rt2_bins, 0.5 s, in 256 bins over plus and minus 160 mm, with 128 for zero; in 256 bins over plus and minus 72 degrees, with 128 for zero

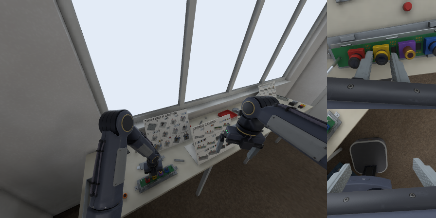R 400 -197 428, 0 0 -100, 0 -100 0, 110. L 399 169 64, 0 0 -100, 42 -91 0, 31. Base. Camera 59 20 831, 81 20 -55, 24 -97 0

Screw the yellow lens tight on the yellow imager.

0 128 128 128 128 128 128 0 128 128 128 128 128 228 184 128 128 128
